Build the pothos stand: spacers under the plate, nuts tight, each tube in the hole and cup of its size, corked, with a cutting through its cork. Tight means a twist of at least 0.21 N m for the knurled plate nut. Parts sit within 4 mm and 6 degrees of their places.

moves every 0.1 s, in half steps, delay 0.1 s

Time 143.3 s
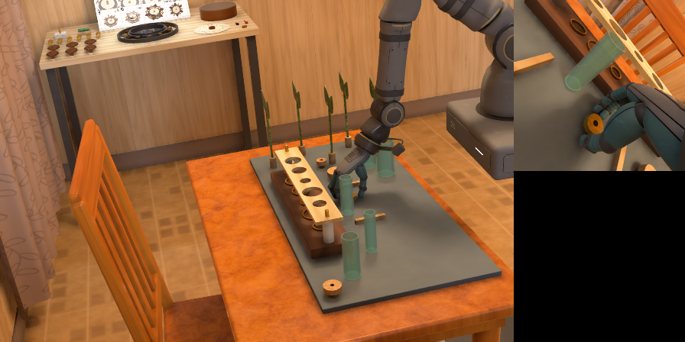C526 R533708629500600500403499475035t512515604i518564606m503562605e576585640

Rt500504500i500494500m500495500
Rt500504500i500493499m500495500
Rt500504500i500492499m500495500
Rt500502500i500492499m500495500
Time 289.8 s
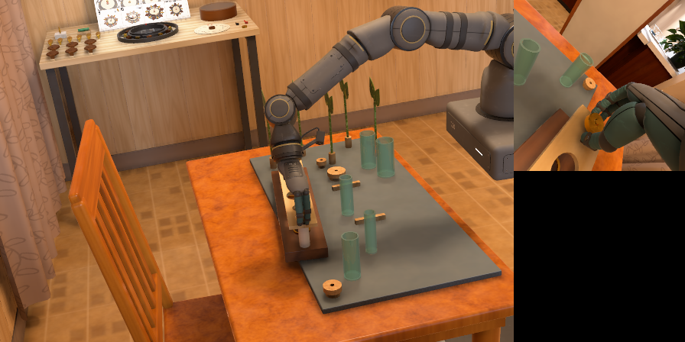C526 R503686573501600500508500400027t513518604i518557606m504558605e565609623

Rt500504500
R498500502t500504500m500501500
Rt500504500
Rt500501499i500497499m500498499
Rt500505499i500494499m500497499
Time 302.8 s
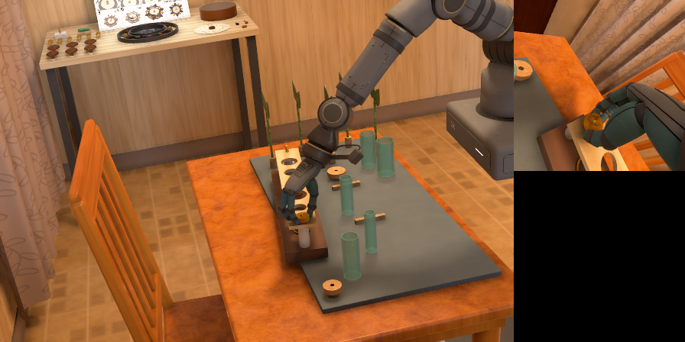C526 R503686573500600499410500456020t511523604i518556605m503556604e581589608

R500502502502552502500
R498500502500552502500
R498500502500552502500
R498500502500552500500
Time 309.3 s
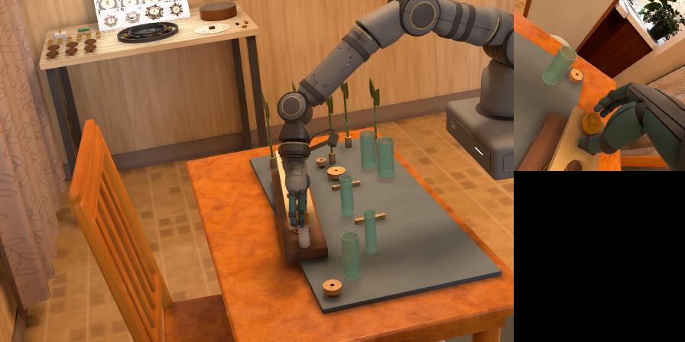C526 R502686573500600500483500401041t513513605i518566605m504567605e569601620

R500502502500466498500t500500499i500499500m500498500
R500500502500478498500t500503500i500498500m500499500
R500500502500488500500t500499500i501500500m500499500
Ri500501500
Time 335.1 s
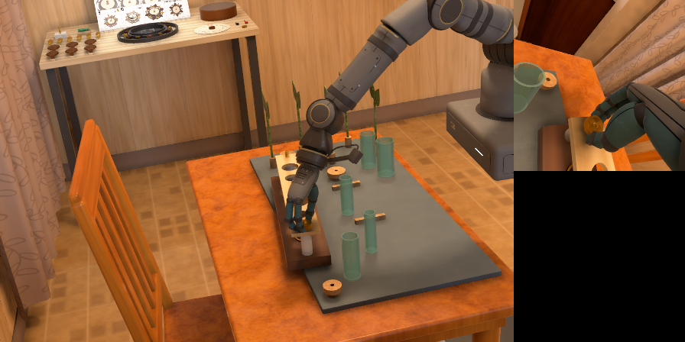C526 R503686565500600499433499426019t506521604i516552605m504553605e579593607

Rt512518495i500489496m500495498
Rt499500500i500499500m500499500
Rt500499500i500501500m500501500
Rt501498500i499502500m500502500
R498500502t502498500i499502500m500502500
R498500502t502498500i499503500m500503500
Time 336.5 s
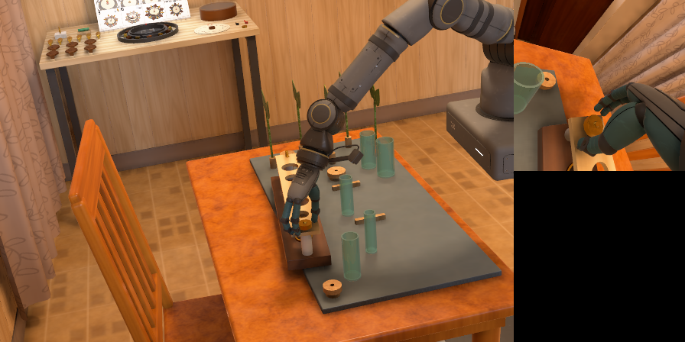C526 R503686565500600500431500427046t514510605i518567606m504570605e579593606

Rt499508499i500496499m500498499
hold
hold
Rt499497500i500503500m500498500
R498498500m500498501
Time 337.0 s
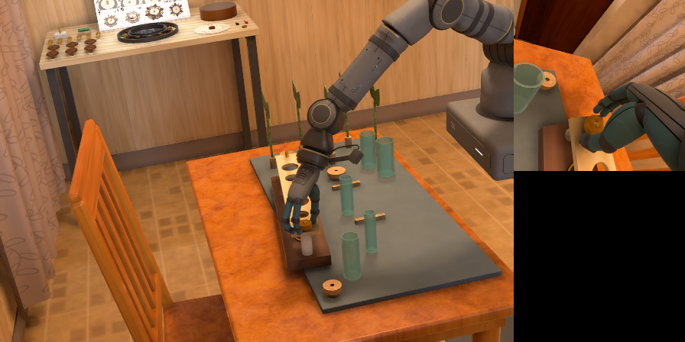C526 R504686565500600500431500427037t514516604i518563605m504568605e579593606

R500494500t499494501
R500490502
R500486502t500499500
R501480504
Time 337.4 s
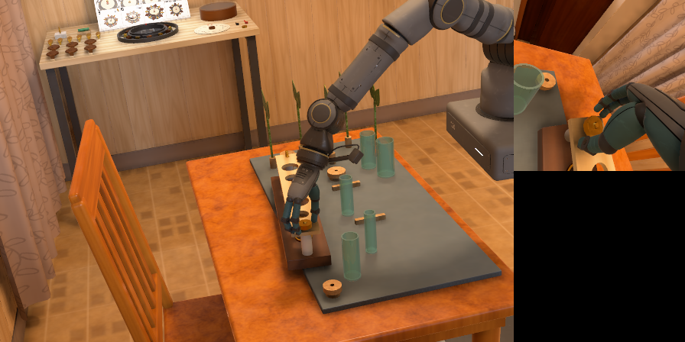C526 R504686565500600499431500427043t513511605i518566605m504566605e579593606

R503472505500502500500t500501500
R505464515500506500500t500501500
R508456531500514500500e529464500
R512450551500522500500
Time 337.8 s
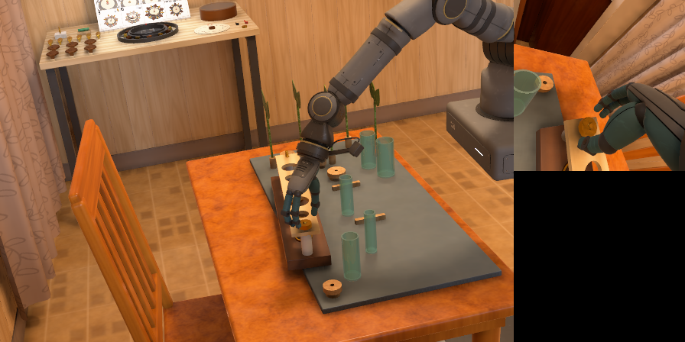C526 R504681565500600499431499428042t513511605i518566605m504566606e581590607

R518444566500528500500
R520436580500534500500
R522430589502538500500
R524426595502542498500
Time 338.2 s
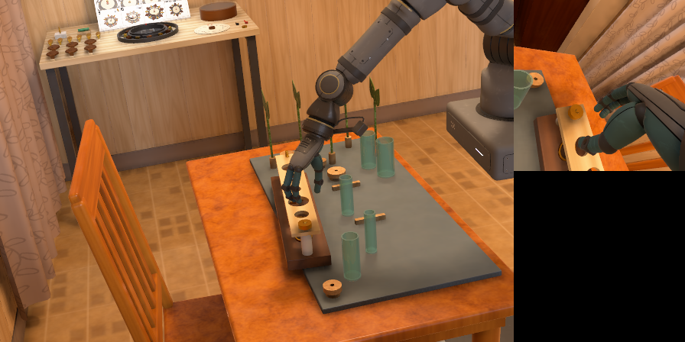C526 R506672575499600499420499439042t513512605i518566605m504566606e588581609

R522430596500542498500
R521438600500542498500
R524448607500542500500
R526458615500540498500
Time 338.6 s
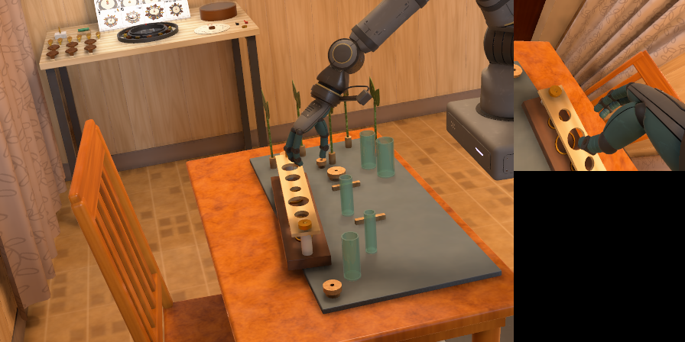C526 R510660592500600499408499461042t513512605i518566605m504566606e599572613

R525466620500538498500
R519472625500536498500e532480526
R516478625500536498500
R516480627500534500500
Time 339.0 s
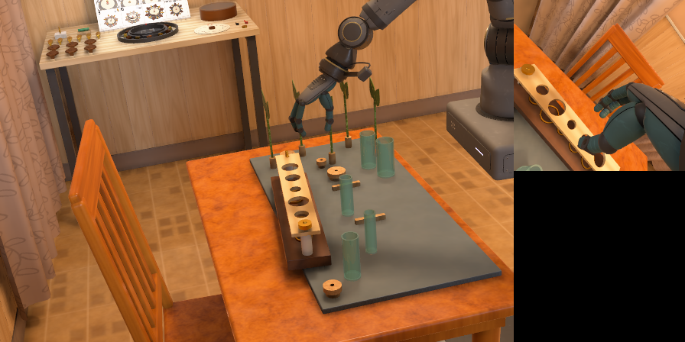C526 R515653612500600498401499483042t513512605i518566605m504566606e607566619

R518484627498534500500
R522484626498534500500
R524486626498536498500
R524486628500536498500
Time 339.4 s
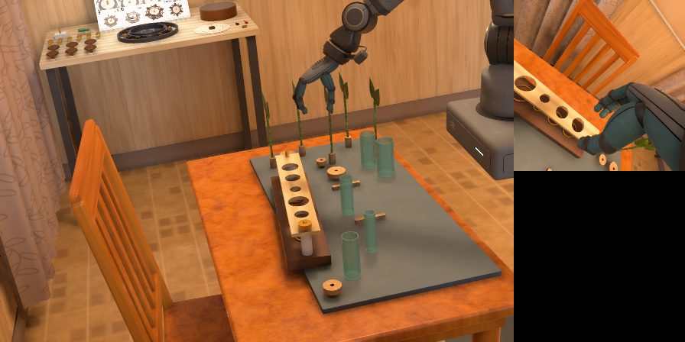C526 R518650633499600497400499504042t513512605i518566605m504566606e611564625

R525490630500534498500
R525492630500534500500e499498515
R526492627498534500500e495500513
R530492618498532500500e497500513
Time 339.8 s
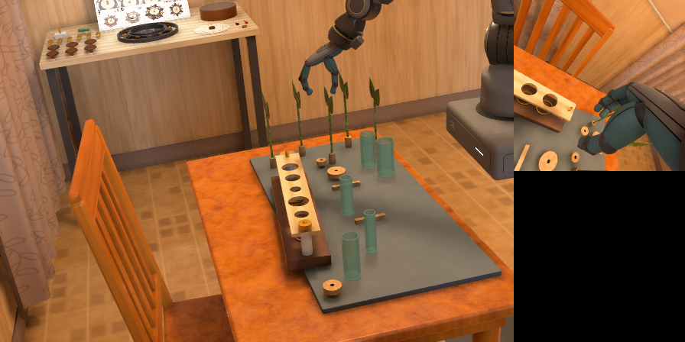C526 R523648655499600496403500524042t513512605i518566605m504566606e613563629

R534494607498526500500e500498518
R542498595498522500500
R550500586500518500500
R556502576500514500500t500501500i500499501
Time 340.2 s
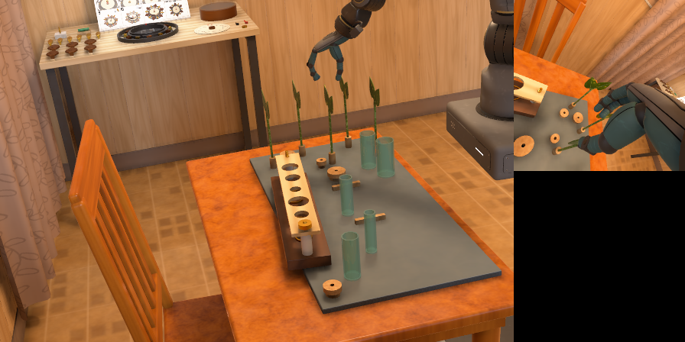C526 R529647674498600494409500540042t513512605i518566605m504566606e612562633

R560502571498510502500
R561506569498508500500t500503500i500499500m500499500e550496557
R563506567498506500500t500501500e552498557
R562506563500506500500e548502547
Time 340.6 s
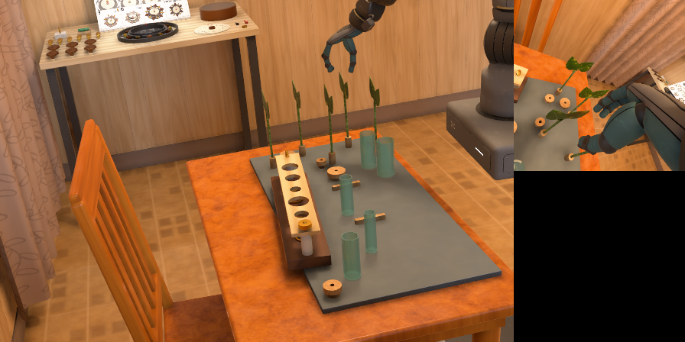C526 R539647687496600494412499547040t513513605i518566606m504566606e619561640

R560502565500508500500e542502536
R560504563498508500500i500499500m500499500e537504531
R559512559498506500500
R554520552498506500500
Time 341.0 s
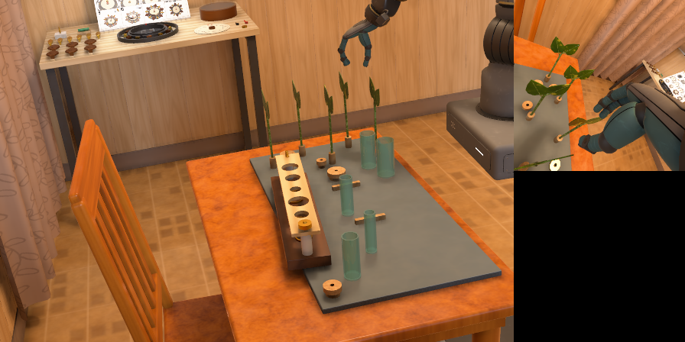C526 R550648699495600493414499551039t513513605i518565605m504565606e627561648

R543528540
R528538529500504500500
R516548517
R506556509
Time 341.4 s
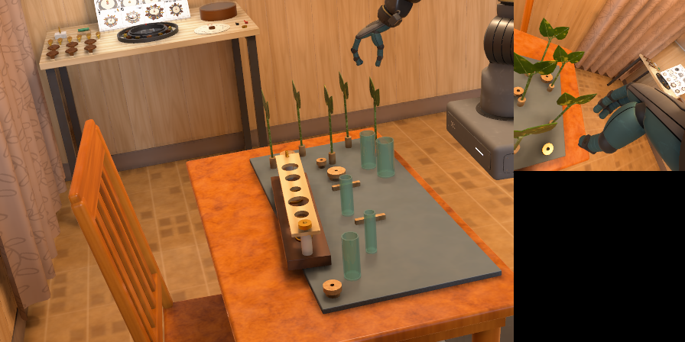C526 R558653706495600492415499553039t513513605i518564605m504565605e632563654

R498558502
R496558499
R495558497
R497558496
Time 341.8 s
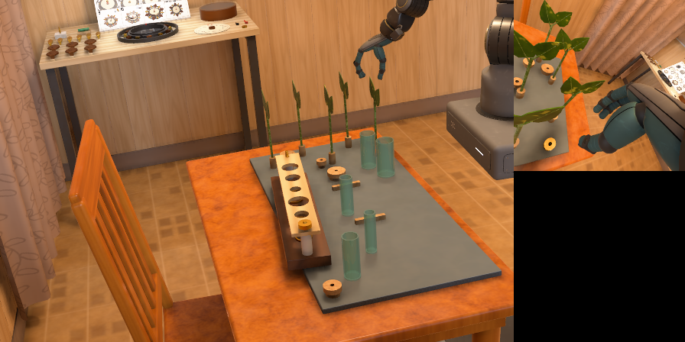C526 R559663707495600492415499553039t513513605i518564605m504565605e632566663

R497558496
R496558499
R495558497
R495556497
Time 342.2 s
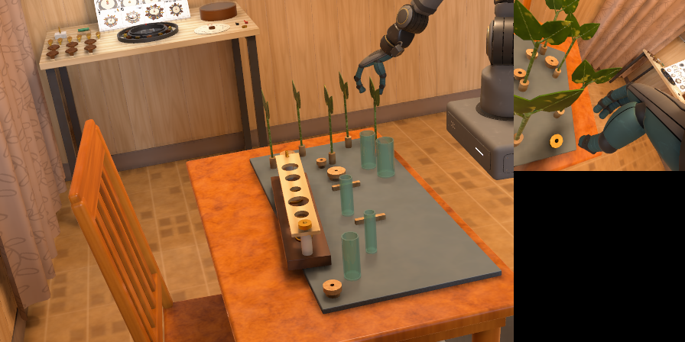C526 R558673707495600493415499553039t513513605i518564605m504565605e630570670

R495556497
R496554499
R496556499
R496556499
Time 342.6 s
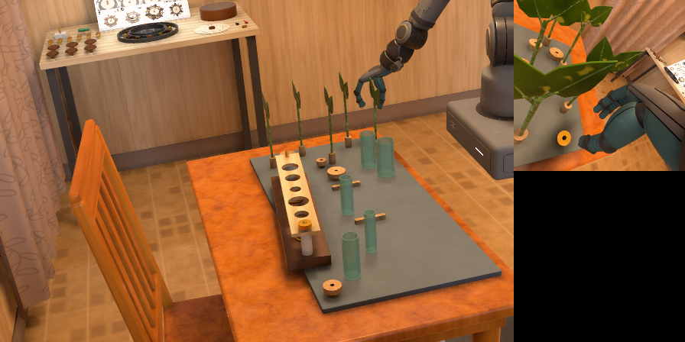C526 R558683707495600493415499553039t513513605i518564605m504565605e628575678

R496556499
R496556499
R498554498
R499552496
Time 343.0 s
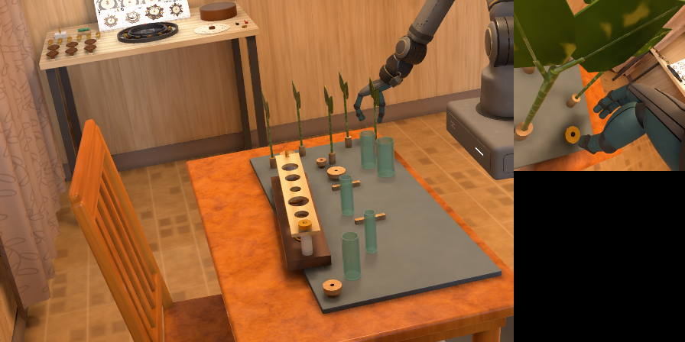C526 R557693707495600493415499553039t513513605i518564605m504565605e625582685

R499544496
R497534496
R498524498
R500516500
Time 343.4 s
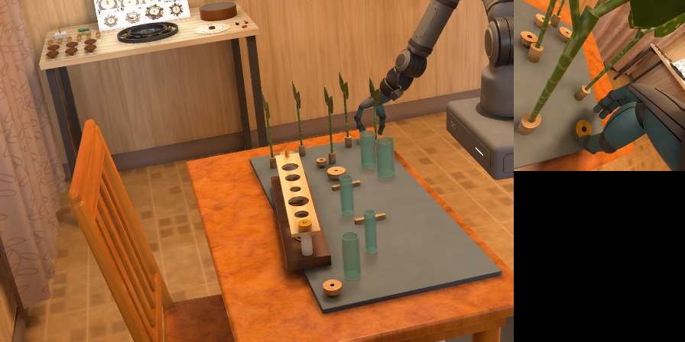C526 R557701706495600493415499553039t513513605i518564605m504565605e624588690

hold
hold
R498500500
hold
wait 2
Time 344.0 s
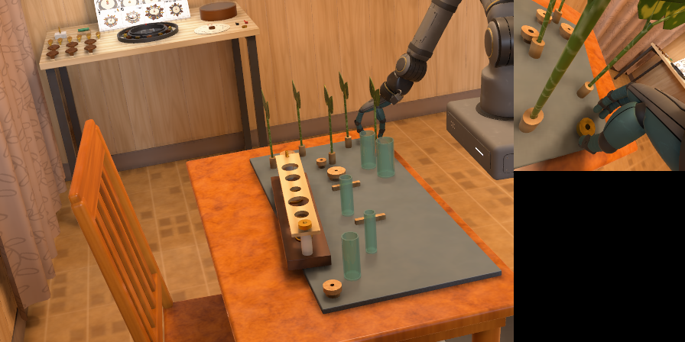C526 R557703706495600493415499553039t513513605i518564605m504565605e624590691

hold
R500500498
hold
hold
R498500498
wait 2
R500500500500498498500
R500500498502494498500
R498504498504488497500
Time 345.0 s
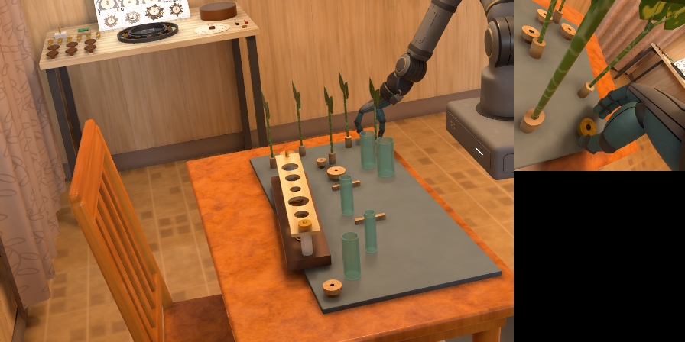C526 R557703706495600493415500553039t513513605i518564605m504565605e623590691

R498508498504482497500
R498512498504478497500
R498512498505478497500t500501500
R497512496506482499500
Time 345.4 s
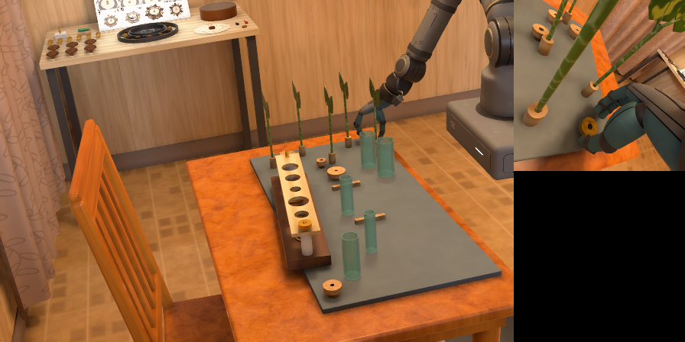C526 R557704706497600494411500545039t513513605i518564605m504565605e624591692

R497512496504486499500m500499500
R498512498502492500500t500501500
R500510500
R500508500
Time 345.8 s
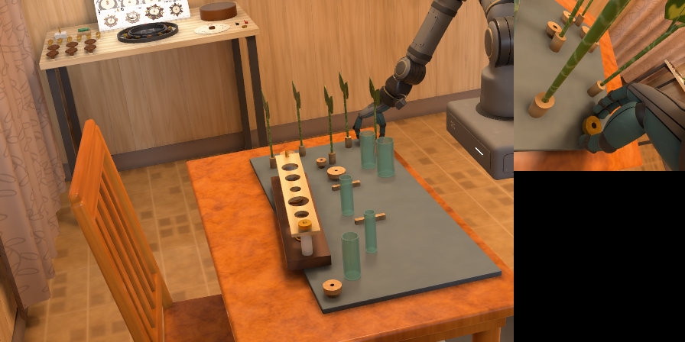C526 R557706705498600497407500537037t513514605i518564605m504564605e624593694

R500506500
hold
R498502500
hold
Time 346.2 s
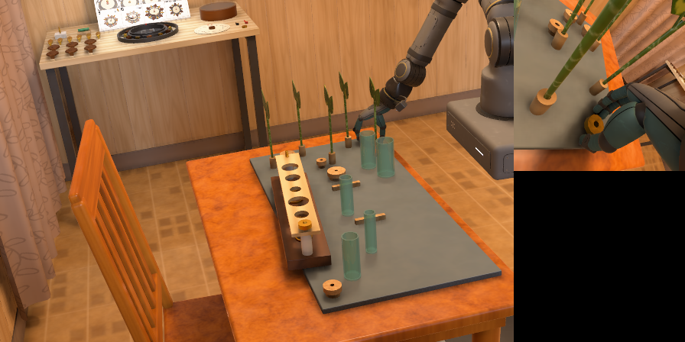C526 R557708706498600497407500536037t513514605i518564605m504563605e624595694

hold
hold
R500500502
Rm499501500
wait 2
R498500500t500503500i500497500m500498500
Rt500505500i500495500m500495500
Rt500505500i500495500
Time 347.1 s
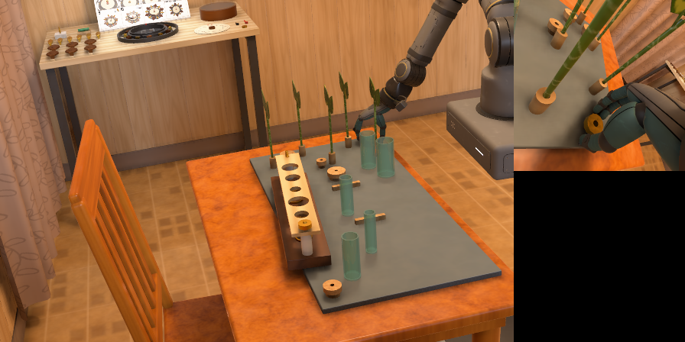C526 R557708706498600497407500536036t513515605i518564605m503564605e624595694

Rt500505500i500495500m500495500
Rt499505500i500495500m500495500
Rt499506500i500495500m500495500
Rt500506499i500495500m500495500
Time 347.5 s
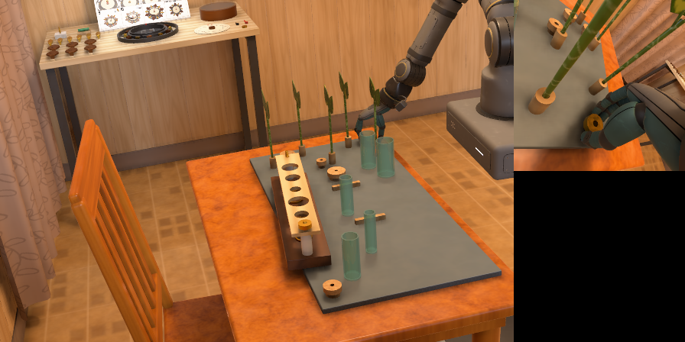C526 R557707706498600497407500536025t513519605i518557605m503557605e624595694

Rt500501499i500499500m500495500
Rt500505498i500497499m501499499
R498498500t500510498i500495498m501499499
R498494500t501512498i500494498
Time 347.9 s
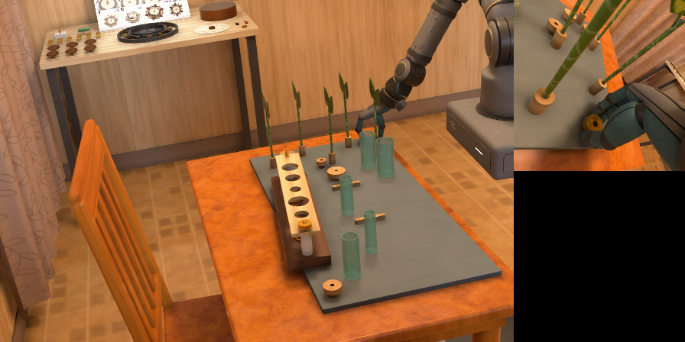C526 R557707706498600497407500536022t513520605i518555606m503554606e624595694

R498486500t501510498m500498499
R500480500m500497499
R500480500
R502484498
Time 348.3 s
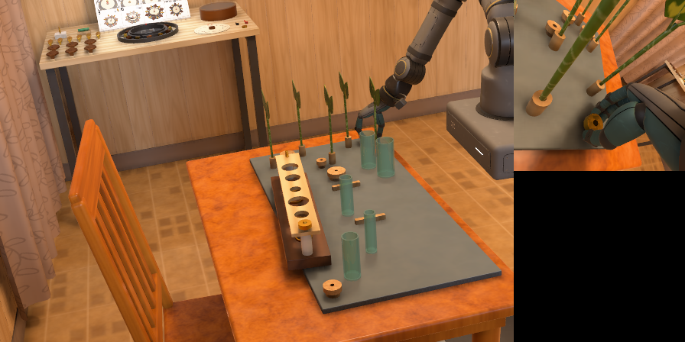C526 R557706706498600497407500536021t513522605i518556605m504555605e624593693

R500490498
hold
hold
hold
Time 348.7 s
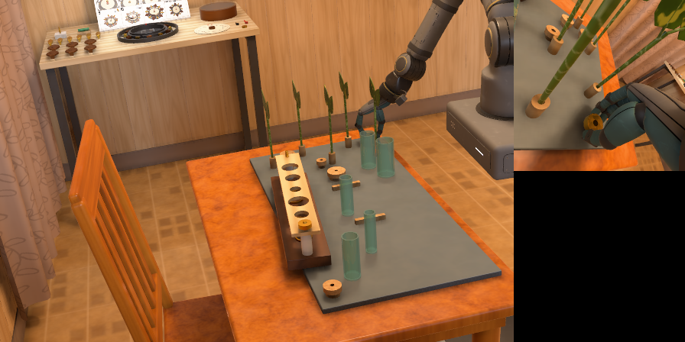C526 R557704706498600497407500536021t513522605i518556605m504555605e625591692

R500496500500502500500
R500492502498504500500
R500482502498506500500
R500474502496510501500
R500460500496512503500
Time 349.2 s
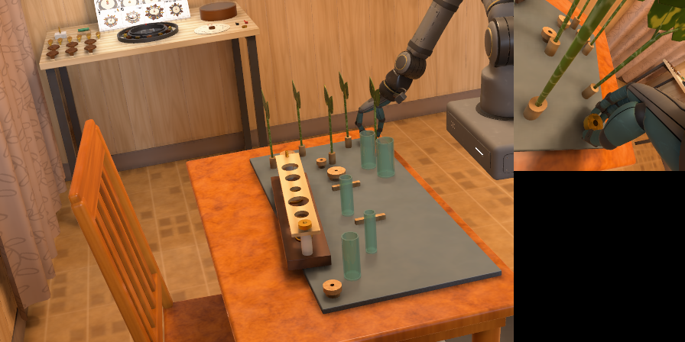C526 R557702706498600496408500539021t513522605i518556605m504555605e625590692

R500452500495516503500
R502444502495514503500
R503440504496514501500
R503436505498510500500
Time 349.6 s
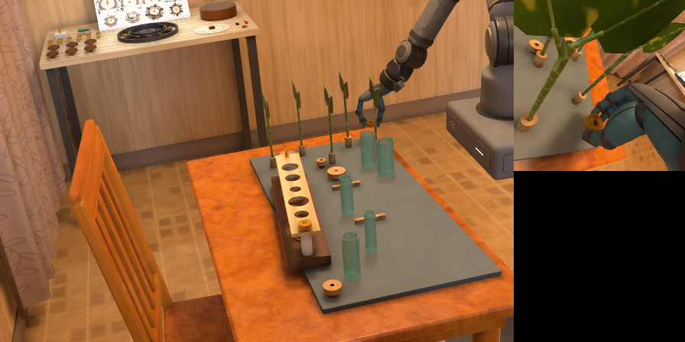C526 R557694706496600493411499546021t513522605i518556605m504555605e627584687

R501434504498508500500
R501434504498506500500
R498434502
R498434502500504500500
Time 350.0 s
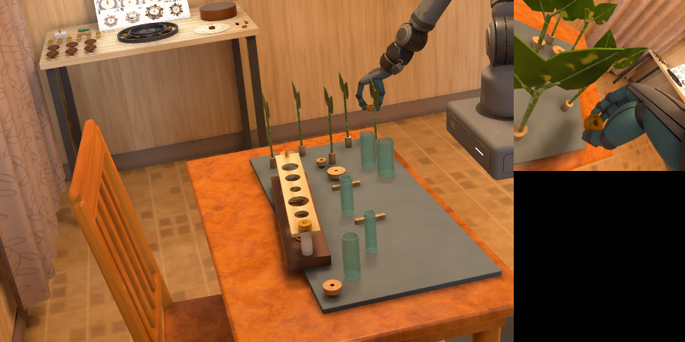C526 R558682707495600493414500551021t513522605i518556605m504555605e628576679

R498434502
R498434502500504500500t502509498
R498432500
R498432498
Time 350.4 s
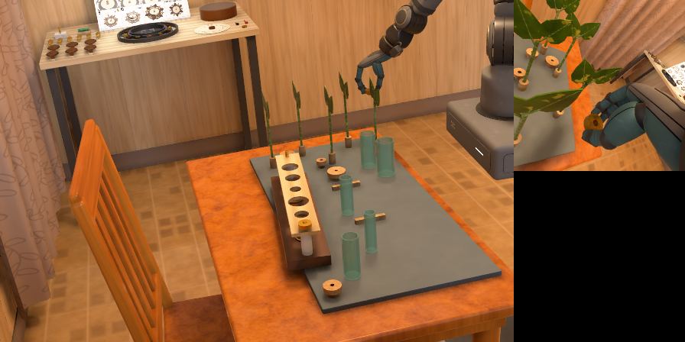C526 R558671708495600493415499553021t513522605i518556605m504555605e630570670

R497430496500502500500
R497430496
R497430496
R492438489500498500500
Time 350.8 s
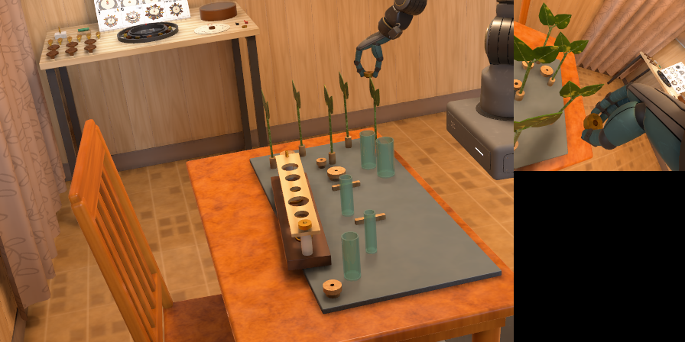C526 R558658707495600493416499554021t514522605i518556605m504554605e632565660

R483446479500496498500
R468460464502494498500
R455470452504492497500
R441480441504490497500
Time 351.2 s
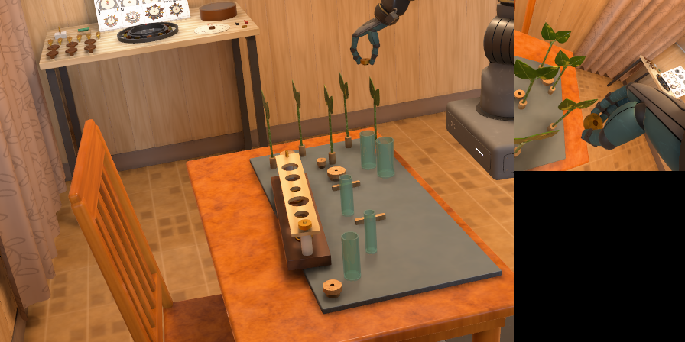C526 R555649703496600493414500552021t514522605i518556605m504554605e631562652

R433486432504488497500
R425492425504488497500
R425496422506486499500
R425498422506486499500
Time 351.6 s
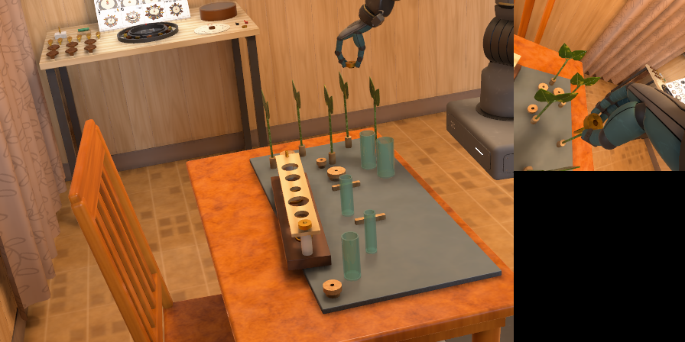C526 R543647691498600496411500546020t514522605i518556605m504554605e624561645

R427500423506486499500
R432504428504484499500
R435506434504480499500
R442506445502474500500
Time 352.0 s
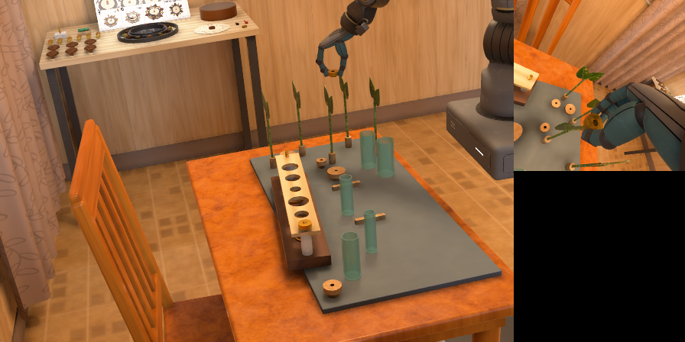C526 R531647678499600499407500538020t514522605i518556605m504554605e616561637

R445508452502468500500
R451512459500464500500
R455518462500460500500
R458520464498458500500
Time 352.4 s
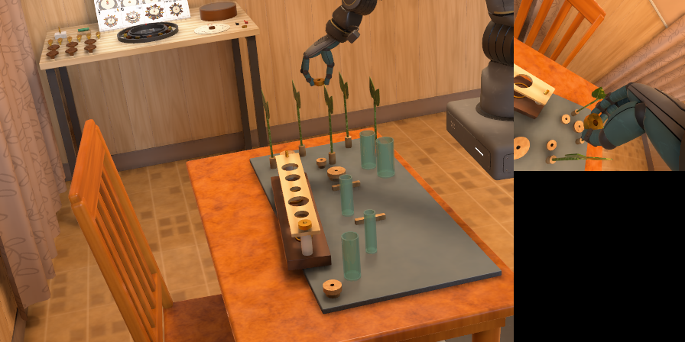C526 R522649670500600500402500519020t514522605i518556605m504554605e608563634

R457522462498458500500
R457522462498458502500
R457524462500458502500
R457522462500456502500
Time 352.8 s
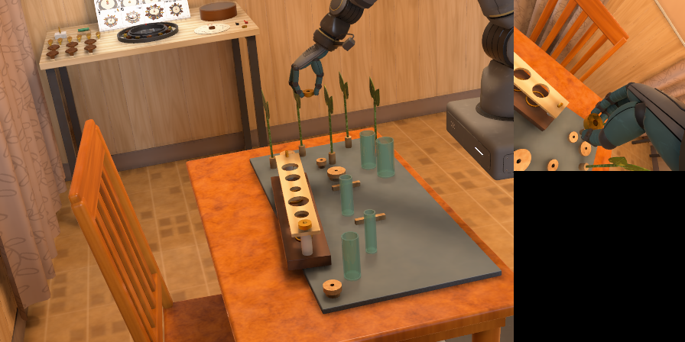C526 R514653663500600500400500494020t514522605i518556605m504554605e600566634

R457522462500456500500
R457522462500456500500
R458524464498458500500
R463526469498460500500t500509498
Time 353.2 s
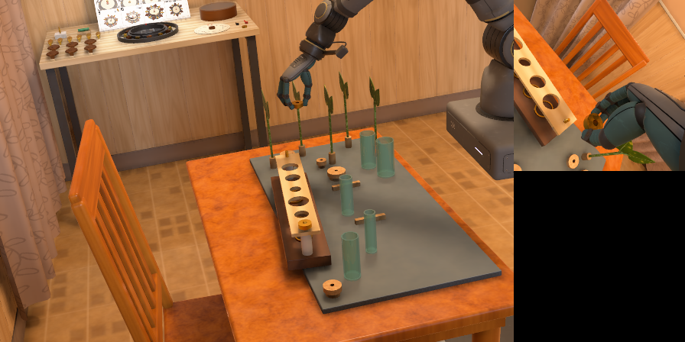C526 R507657656500600500405500468020t514522605i518556605m504554605e592571635

R468530474498464500500
R478534480500468500500
R483538487500470500500
R487542497500474500500
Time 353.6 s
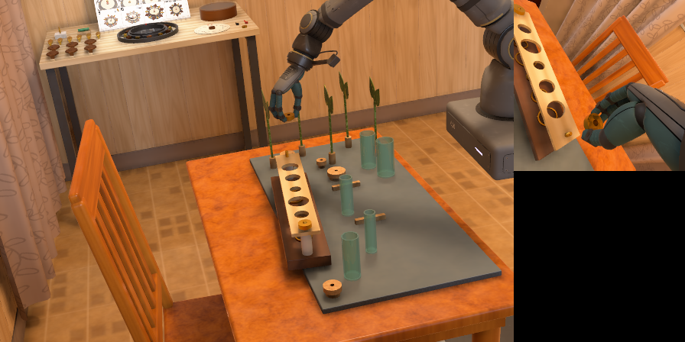C526 R502663652500600500414500449020t513522605i518556605m504554605e584577637

R488544502500478502500
R491546506500480502500
R491548508500482500500
R493548507500482500500
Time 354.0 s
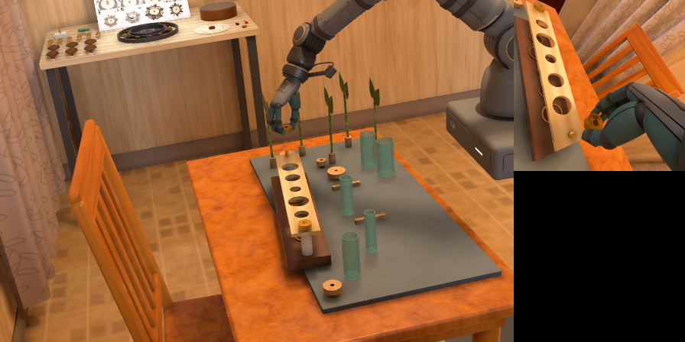C526 R500671652500600500422500437020t513522605i518556605m504554605e578582640

R495546507500484500500e473536510
R498538502500484500500
R500532500500488500500
R500522500500492500500
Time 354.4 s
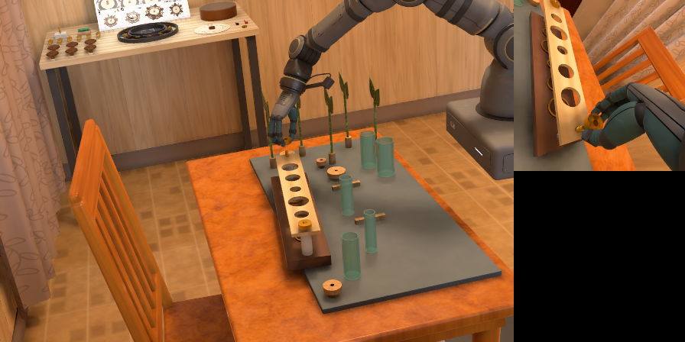C526 R499678653500600500429500430020t513522605i518556605m504554605e573589642

R498514500500494502500
hold
hold
hold
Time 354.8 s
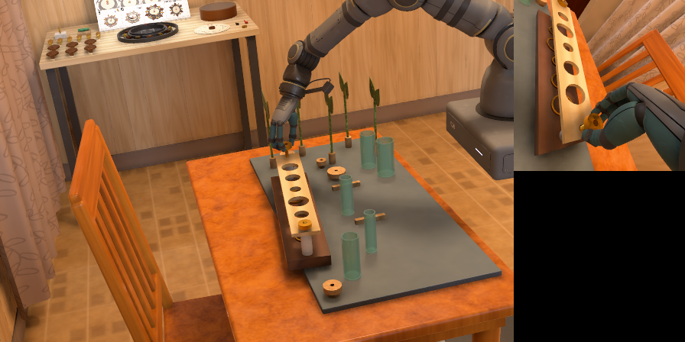C526 R499681653500600500432500427020t513522605i518556605m504554605e572591643

hold
R500500500
R502502500
hold
R502504500
R500504500
hold
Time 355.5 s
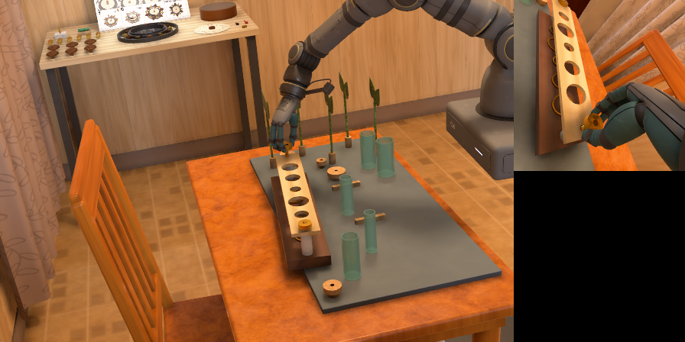C526 R499681653499600500432500427020t513522605i518556605m504554605e572591643

R500502500
hold
R500500500
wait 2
R500500500
Rt500508498m500497498
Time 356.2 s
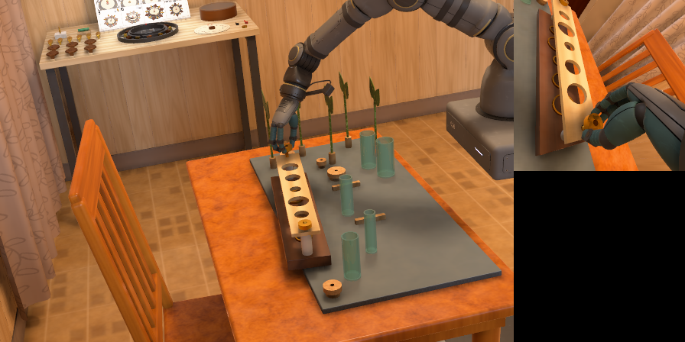C526 R499682653500600500432500427020t513522605i518556605m504554605e572591643

R500502500
R500504500
hold
R500504500
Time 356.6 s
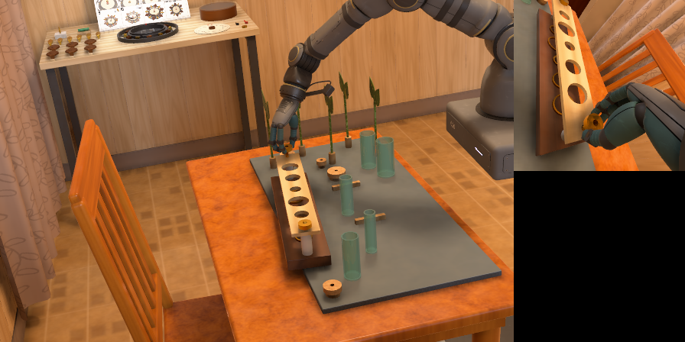C526 R499682653500600500432500427020t513522605i518555605m503554604e572592643

R500504500
R500504500
hold
R502502500
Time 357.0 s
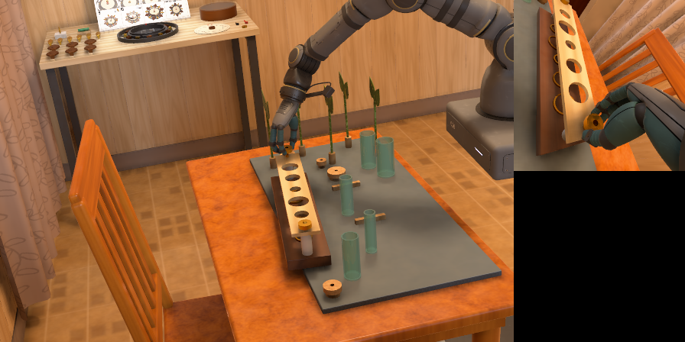C526 R499683653500600500432500427020t513522605i518555605m503554604e571592643

hold
hold
hold
R500500500
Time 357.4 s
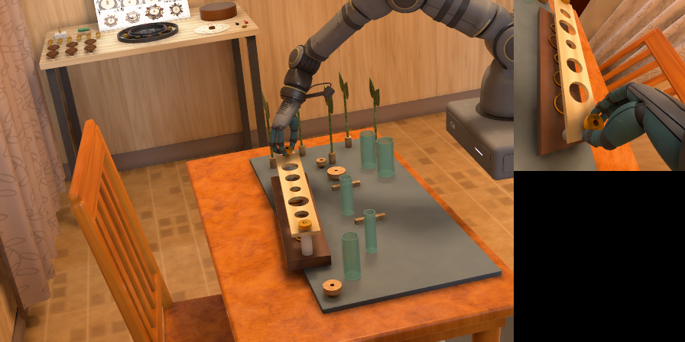C526 R499684653499600500432500427020t512522605i518555605m503554604e571592643

R498500500
Rt502509499m500497500
R498502500
hold
